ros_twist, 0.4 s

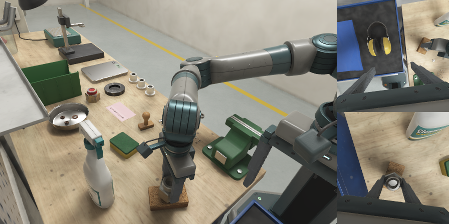R 671 -299 55, 1 0 -100, -34 -94 0, 55. L 632 -63 253, 0 0 -100, 0 -100 0, 128. Camera 937 -60 597, -55 -58 -61, -76 64 8

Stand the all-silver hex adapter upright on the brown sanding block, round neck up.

right_twist: {linear: {x: -0.001, y: 0.002, z: -0.006}, angular: {x: 0.00, y: 0.01, z: 0.00}}
right_gripper: {position: 0.074}
left_twist: {linear: {x: -0.001, y: 0.000, z: 0.001}, angular: {x: 0.00, y: 0.00, z: 0.00}}
left_gripper: {position: 0.128}
